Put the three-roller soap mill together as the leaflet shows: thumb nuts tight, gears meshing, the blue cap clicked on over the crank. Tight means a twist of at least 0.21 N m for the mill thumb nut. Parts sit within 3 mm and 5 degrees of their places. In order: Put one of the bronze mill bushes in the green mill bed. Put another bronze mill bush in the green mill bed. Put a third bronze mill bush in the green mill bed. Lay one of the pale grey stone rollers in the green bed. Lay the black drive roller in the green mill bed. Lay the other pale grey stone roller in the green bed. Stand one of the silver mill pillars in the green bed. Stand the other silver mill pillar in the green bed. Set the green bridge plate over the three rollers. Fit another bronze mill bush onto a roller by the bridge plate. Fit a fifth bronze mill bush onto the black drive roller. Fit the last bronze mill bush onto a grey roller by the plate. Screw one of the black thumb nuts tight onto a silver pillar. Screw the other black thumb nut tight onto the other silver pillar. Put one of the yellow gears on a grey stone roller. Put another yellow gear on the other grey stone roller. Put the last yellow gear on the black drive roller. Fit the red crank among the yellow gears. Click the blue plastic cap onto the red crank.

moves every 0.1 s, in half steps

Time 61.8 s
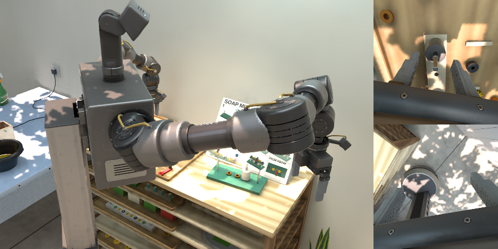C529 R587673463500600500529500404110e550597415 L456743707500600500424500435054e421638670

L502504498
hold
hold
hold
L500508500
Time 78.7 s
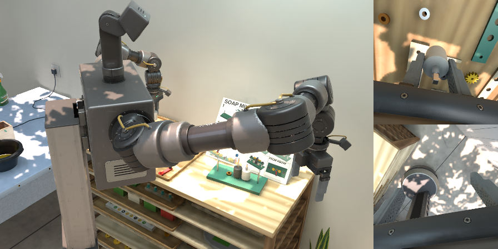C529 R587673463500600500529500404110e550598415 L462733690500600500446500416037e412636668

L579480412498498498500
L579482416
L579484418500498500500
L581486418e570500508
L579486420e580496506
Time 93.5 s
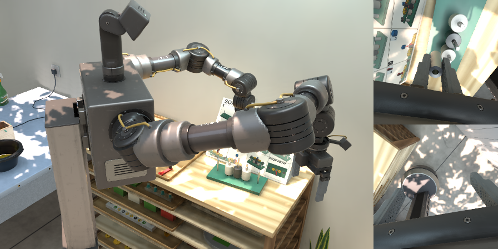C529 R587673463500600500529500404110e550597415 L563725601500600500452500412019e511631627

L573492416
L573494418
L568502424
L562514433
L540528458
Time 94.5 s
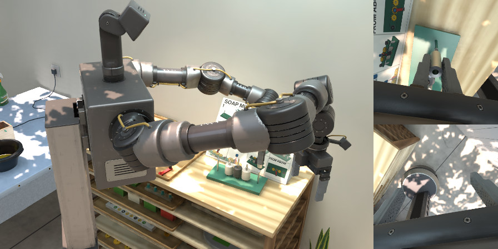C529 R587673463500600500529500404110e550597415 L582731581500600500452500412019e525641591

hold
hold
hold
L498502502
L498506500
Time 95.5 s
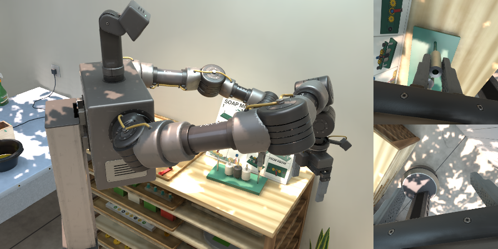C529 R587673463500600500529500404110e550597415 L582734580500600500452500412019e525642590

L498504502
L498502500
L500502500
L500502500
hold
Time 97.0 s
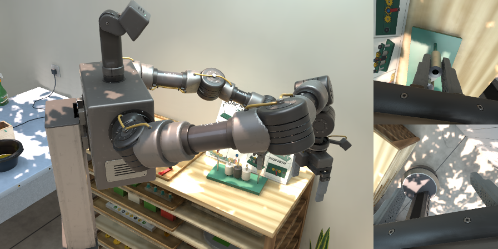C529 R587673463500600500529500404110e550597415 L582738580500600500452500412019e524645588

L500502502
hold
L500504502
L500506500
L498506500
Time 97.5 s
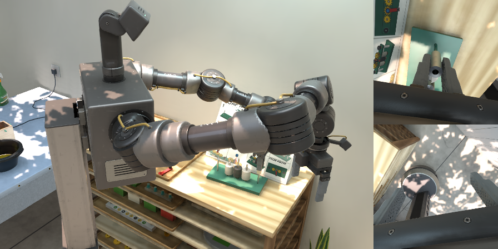C529 R587673463500600500529500404110e550597415 L582739581500600500452500412019e524646588

hold
hold
hold
L500508500
L500520498
L500530498
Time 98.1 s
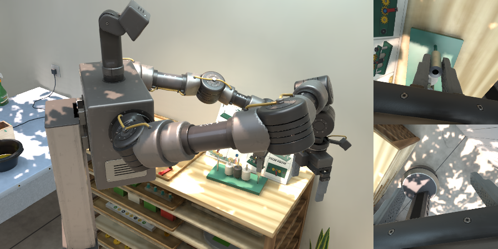C529 R587673463500600500529500404110e550597415 L582742580500600500452500412019e524648586

L500536498
L500540498
L500542500
L498534500
L498524500
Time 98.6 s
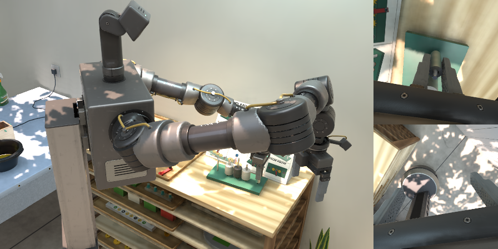C529 R587673463500600500529500404110e550597415 L582751580500600500452500412019e523658578

L498516500
L498510500
hold
hold
hold
L500500500500500500515
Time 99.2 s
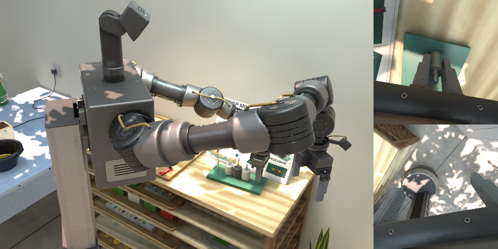C529 R587673463500600500529500404110e550597415 L582753580500600500452500412019e522660577

L500500500500500500512
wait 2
L500500500
hold
L500492500
L500474502
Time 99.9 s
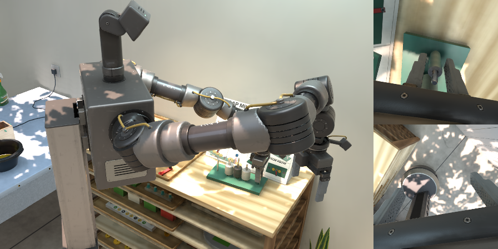C529 R587673463500600500529500404110e550597415 L582753580500600500452500412031e522660577

L500452504
L498432504
L483424517500500502504
L462424542
L442438565500500500503e469442653
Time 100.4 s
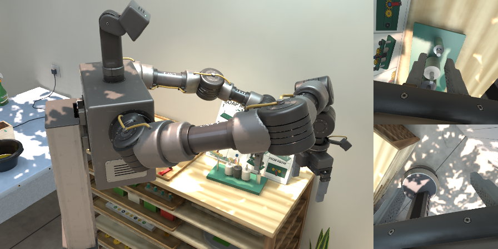C529 R587674463500600500529500404110e550597415 L579737584500600501452500412035e523645596

L430458576e456456646
L421478582e449464627
L421488584e442470613
L421494584e442476601
L421494586
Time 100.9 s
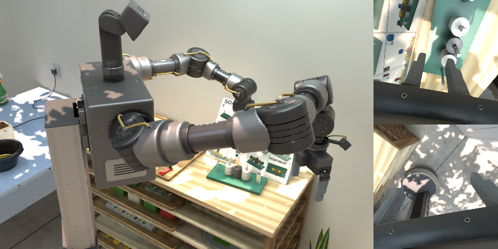C529 R587673463500600500529500404110e550597415 L560730604501600501452501412034e510636629

L421494586498500502505
L419496584
L417500583
L417502582500500500496e422490572
L419502580
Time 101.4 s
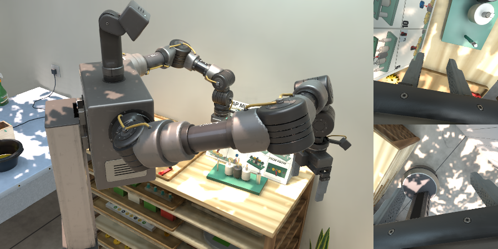C529 R587673463500600500529500404110e550597415 L540729626501600500452500412039e490634650

L419502580
L419504582
L419508580
L419510582
L421512584
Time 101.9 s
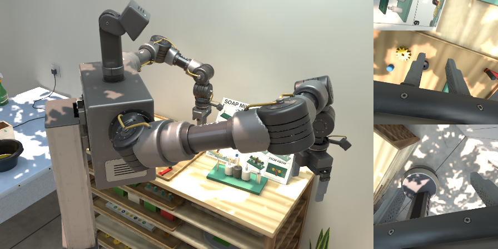C529 R587673463500600500529500404110e550597415 L519731647501600500452500412035e467634663

L423512586
L425514586
L423516584
L423518584
L423518582
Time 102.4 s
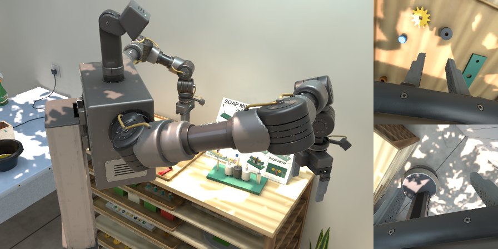C529 R587673463500600500529500404110e550597415 L500735669500600500452500412035e446636669

L425516582
L428516576
L430520574
L440524563
L455526550e488500501
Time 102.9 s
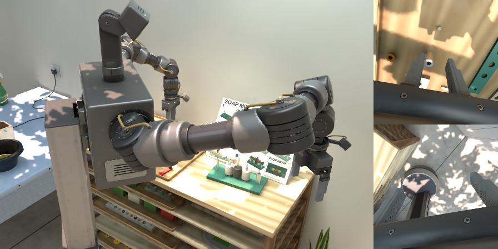C529 R587673463500600500529500404110e550597415 L482740688500600499452500412035e433637670

L472526534e500500500
L487522517e504506500
L496516502
hold
hold
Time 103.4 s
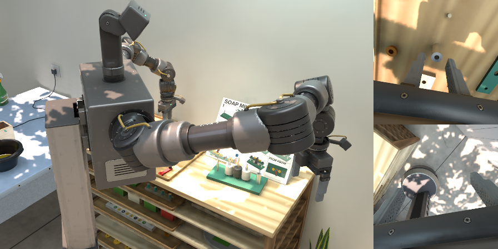C529 R587673463500600500529500404110e550597415 L478745692500600500452500412035e433638670

hold
L500510500
L498520498
L498532498
L500536498
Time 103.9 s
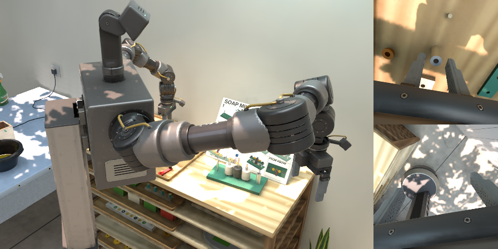C529 R587673463500600500529500404110e550597415 L478749692500600500452500412035e435640670

L500536500
L498532500
L498524500
L500516498
hold
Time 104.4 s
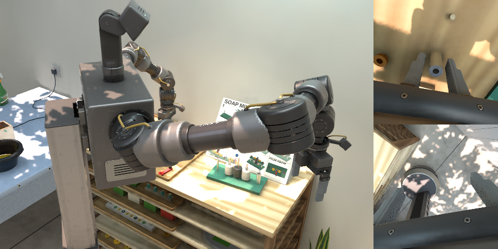C529 R587673463500600500529500404110e550597415 L478756692500600500452500412035e438644670

hold
L500500500
L500500500500500500474
hold
hold
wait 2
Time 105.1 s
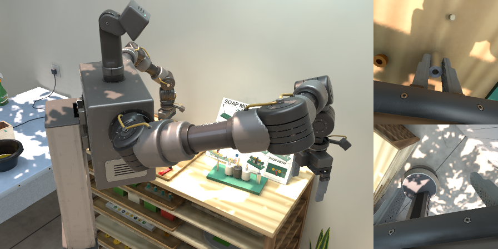C529 R587673463500600500529500404110e550597415 L478756692500600500452500412019e438644670

hold
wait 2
L500488500
L500472500
L500452498
L505438490
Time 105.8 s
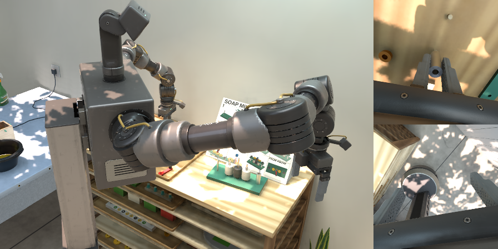C529 R587673463500600500529500404110e550597415 L478749692501600500452500412019e435641670

L522438465
L540446438
L553456421500500502500
L555464417e530484500
L557468413e542484498
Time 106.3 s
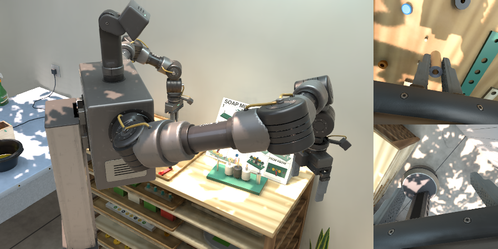C529 R587673463500600500529500404110e550597415 L489737675500600501452501412019e436636670

L557468413
L561472411
L563474413
L567476412
L567478412e579488482
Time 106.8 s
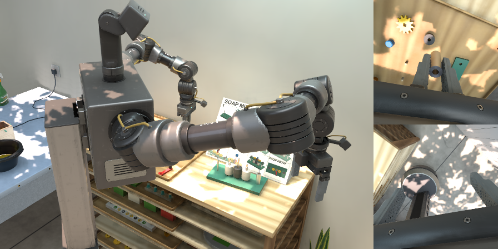C529 R587673463500600500529500404110e550597415 L505730652500600500452500412019e451634668

L565482412
L563484413
L561486413
L563484413
L563484411e587492457
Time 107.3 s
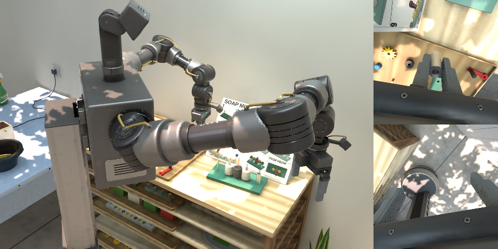C529 R587673463500600500529500404110e550597415 L521726630500600500452500412019e473633661

L563486409e589490453
L561488409e585492447
L561492411
L557502417
L548510431
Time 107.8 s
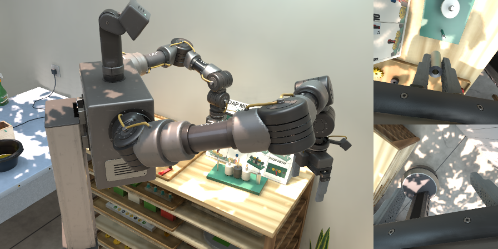C529 R587673463500600500529500404110e550597415 L536725607500600500452500412019e494632647

L529526456
L511536483
L500534498
L500518502
hold
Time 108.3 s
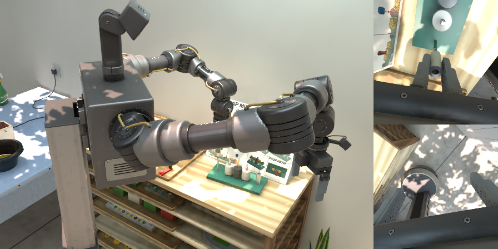C529 R587673463500600500529500404110e550597415 L539732604500600500452500412019e499637641

hold
hold
L500500500
L500504500
L500508502
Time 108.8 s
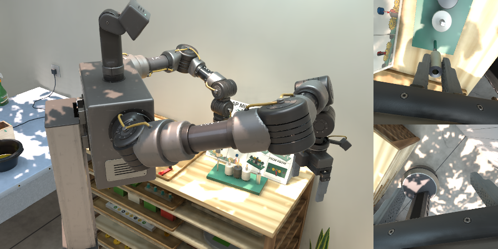C529 R587673463500600500529500404110e550597415 L539732603500600500452500412019e499638641

L500510500
L500508500
L500508498
L500506500
L500504500
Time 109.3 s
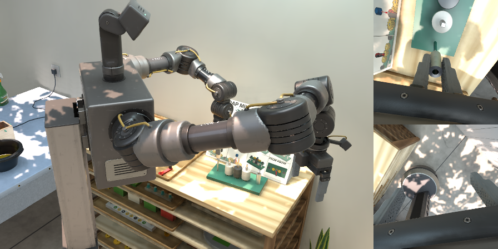C529 R587673463500600500529500404110e550597415 L539734604500600500452500412019e500639641

L500504500
hold
L498502500
L500502500
L500504500
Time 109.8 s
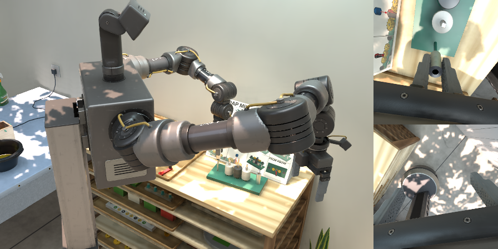C529 R587673463500600500529500404110e550597415 L539735604500600500452500412019e500640641

L500506500
L498506500
L500506500
L500508500
L500508500
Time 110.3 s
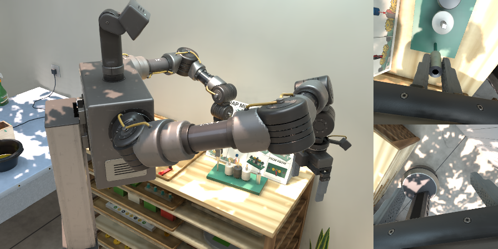C529 R587673463500600500529500404110e550597415 L539737604500600500452500412019e500641641

L500506498
L500504498
L500504500
hold
L498504500
hold
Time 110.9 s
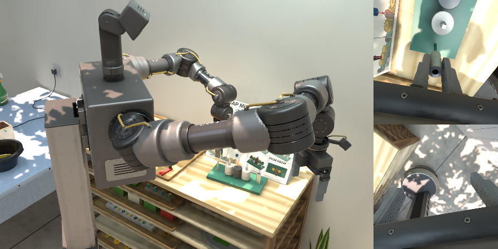C529 R587673463500600500529500404110e550597415 L539738603500600500452500412019e500642640

L500500500
hold
hold
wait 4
L498500500
L498500502
